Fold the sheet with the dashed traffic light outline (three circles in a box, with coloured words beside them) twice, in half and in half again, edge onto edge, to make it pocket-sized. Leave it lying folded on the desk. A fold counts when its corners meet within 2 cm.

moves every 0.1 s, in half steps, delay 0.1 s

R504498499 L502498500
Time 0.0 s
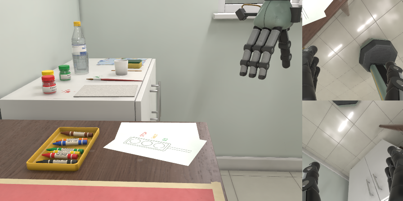C517 R606518525500600500424500435126t500425645i523574647m500574647r477574647e683440516 L569532432500600500575500566126t500576645i523426647m500426647r477426647e593442363

L492500499500490500500t500496500i500504500m500504500r500504500
L475506496500474500500t500493500i500508500m500508500r500508500
L464510494500466500500t500490500i500510500m500510500r500510500
L459510495500464500500t500489500i500510500m500510500r500510500
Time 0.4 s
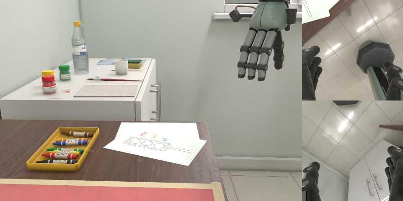C517 R606518524500600500424500435126t500425645i523574647m500574647r477574647e683440516 L563533432500600500564500577117t500569645i523434647m500434647r477434647e592443364

L460508495500464502500t500491500i500510500m500510500r500510500
L462508495500464502500t500492500i500509500m500509500r500509500
L462508495500464500500t500494500i500504500m500504500r500504500
L463508497498464500500t500498500i500499500m500499500r500499500
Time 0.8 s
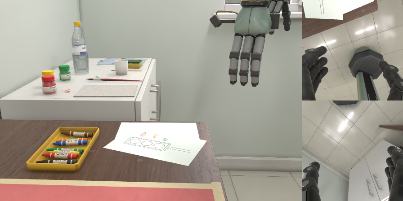C517 R606518524500600500424500435126t500425645i523574647m500574647r477574647e683440516 L554535431500600501540499592097t500559646i523444647m500444647r477444647e589445366

L461508497498464502500t500497501i500504500m500504500r500504500
L460508495500464502500t500503499i500501500m500501500r500501500
L460508495500462500500t500499499i500502500m500502500r500502500
L462508495500464500500t500498499i500501500m500501500r500501500
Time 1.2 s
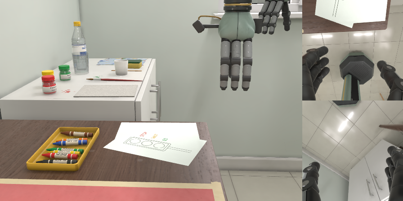C517 R606518524500600500424500435126t500425645i523574647m500574647r477574647e683440516 L545538430500600500513500599096t500559645i523445647m500445647r477445647e586446370

L460508495500464502500t500487500i500506500m500506500r500506500
L462508495500464502500t500499500i500501500m500501500r500501500
L463508497500464502500t500497500i500501500m500501500r500501500
L460508495500464500500t500503500i500497500m500497500r500497500
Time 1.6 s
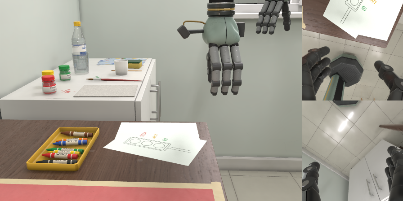C517 R606518524500600500424500435126t500425645i523574647m500574647r477574647e684439516 L535540429500600500485500599088t500554645i523448647m500448647r477448647e583448373

L460508495498464500500
L462508495498464502500
L462508495500464502500
L460510495500462500500
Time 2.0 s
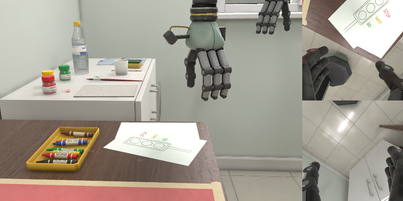C517 R606518525500600500424500435126t500425645i523574647m500574647r477574647e684439516 L526542428500600500458500591091t500555645i523446647m500446647r477446647e580450378

L460510495500464500500
L460508495500464502500
L460508495500464502500
L462508495500464502500
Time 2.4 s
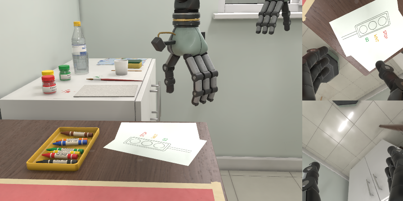C517 R606518524500600500424500435126t500425645i523574647m500574647r477574647e684439516 L517545427500600500435500576091t500555645i523446647m500446647r477446647e576453384

L460508495498462500500
L462506495498464500500
L462508495500464502500
L460508495500464502500
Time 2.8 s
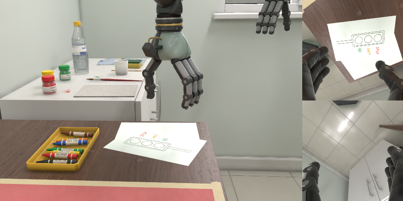C517 R606518525500600500424500435126t500425645i523574647m500574647r477574647e684439516 L507547426500600500416500554091t500555645i523446647m500446647r477446647e573457391

L473504495500474500500
hold
L502498500500498502500
hold
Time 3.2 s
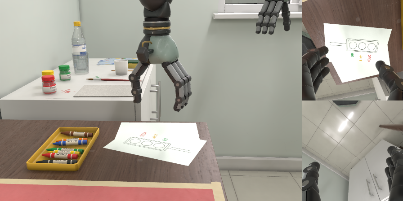C517 R606518525500600500424500435126t500425645i523574647m500574647r477574647e684439516 L503548426500600500410500544091t500555645i523446647m500446647r477446647e572459394

hold
L500510500
L496530503
L494542503
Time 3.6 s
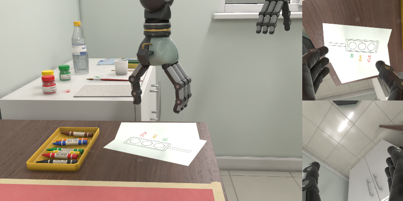C517 R606518524500600500424500435126t500425645i523574647m500574647r477574647e684439516 L503552426500600500410500544091t500555645i523446647m500446647r477446647e571461395

L494546501498500498500
L496546501
L498544502
L500542502e487536508
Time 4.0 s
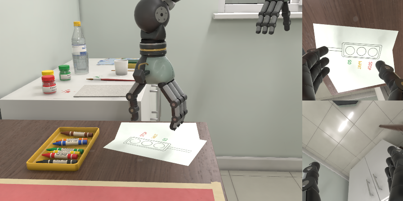C517 R606518525500600500424500435126t500425645i523574647m500574647r477574647e684439516 L501562427501600499410502544091t500555645i523446647m500446647r477446647e569467398

L500540500
L502538498
L502530500
L504518501
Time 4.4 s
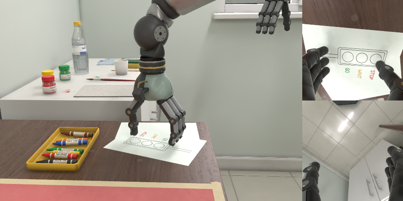C517 R606518524500600500424500435126t500425645i523574647m500574647r477574647e684439516 L501571427501600499410502544091t500555645i523446647m500446647r477446647e567472398

hold
L504498499
hold
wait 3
L506494499
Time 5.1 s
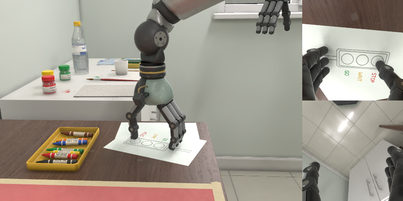C517 R606518524500600500424500435126t500425645i523574647m500574647r477574647e684439516 L501572427501600499410501544091t500555645i523446647m500446647r477446647e567473398

hold
hold
hold
L504498499500502500500
L506502499
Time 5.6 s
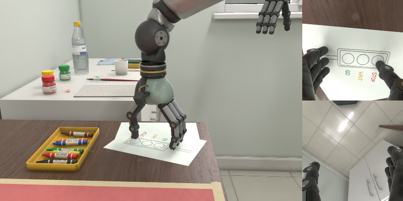C517 R606518524500600500424500435126t500425645i523574647m500574647r477574647e684439516 L501572427501600499410501544091t500555645i523446647m500446647r477446647e567472398

L506502499
L506502499
L504504499
L504504499
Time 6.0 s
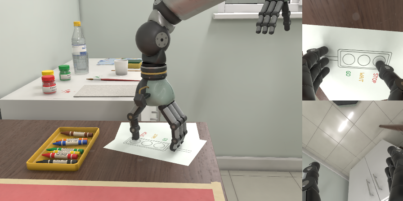C517 R606518524500600500424500435126t500425645i523574647m500574647r477574647e684439516 L501573427501600499411501545091t500555645i523446647m500446647r477446647e567473397

L504502499
L504504499
hold
L504504499500500498500
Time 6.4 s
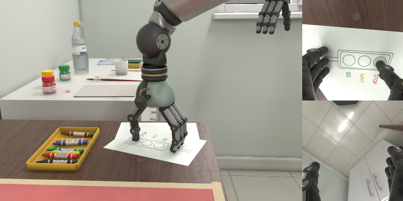C517 R606518524500600500424500435126t500425645i523574647m500574647r477574647e684439516 L501574427500600499410501544091t500555645i523446647m500446647r477446647e567473397

Lt500501500
Lt500501499
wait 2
L504502499500502500500
hold
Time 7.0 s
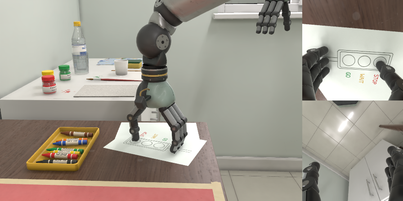C517 R606518524500600500424500435126t500425645i523574647m500574647r477574647e683439516 L501574427500600500410500544092t500556644i523446647m500446647r477446647e567473396

L504504497
hold
Lt500500501
hold
hold
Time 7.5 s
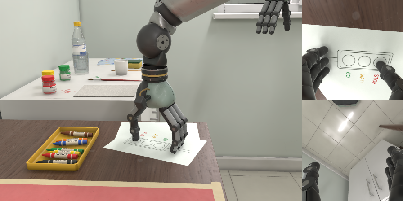C517 R606518525500600500424500435126t500425645i523574647m500574647r477574647e684439516 L501574427500600500411500545092t500556644i523446647m500446647r477446647e567473397

L504504499t500480500i500516500m500516500r500516500
Lt500479500
Li500516500m500516500r500516500
Li500511500m500511500r500512500
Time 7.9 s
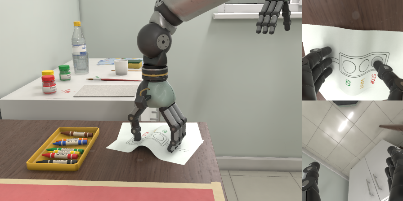C517 R606518524500600500424500435126t500425645i523574647m500574647r477574647e683439516 L501574427500600500411500545068t500544645i523458647m500458647r477458647e567473396

Lt500487499
Lt500492500m500505500
Lt500496500
hold
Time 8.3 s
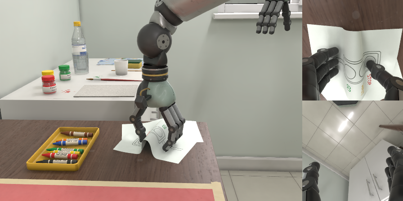C517 R606518524500600500424500435126t500425645i523574647m500574647r477574647e683439516 L502574427500600500411500545051t500534645i523466647m500466647r477465647e567473397

hold
L501504496t500498500i500502500m500502500
L501504494500498498500t500495500i500506500m500505500r500505500
L503500493m500505500r500505500
L503498495t500495500i500506500m500506500r500505500
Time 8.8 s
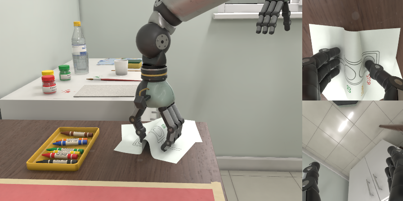C517 R606518525500600500424500435126t500425645i523574647m500574647r477574647e683439516 L501574427501600500410501544045t500532645i523470647m500469647r477469647e567473397

L504494497t500495500i500506500m500506500r500506500
L504490499t500495500i500506500m500506500r500506500
L504488501t500495500i500506500m500506500r500506500
L504486501t500495500i500506500m500506500r500506500
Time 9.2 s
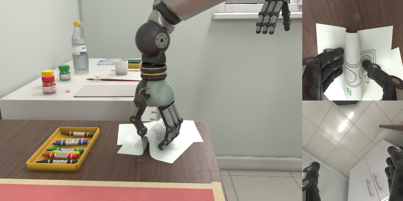C517 R606518524500600500424500435126t500425645i523574647m500574647r477574647e684439516 L501572426501600500410501544033t500527645i523477647m500476647r477475647e567472397

L504484499t500495500i500506500m500506500r500506500
L502482498t500495500i500506500m500506500r500506500
L502480500t500495500i500506500m500506500r500506500
L502476500t500495500i500506500m500506500r500506500
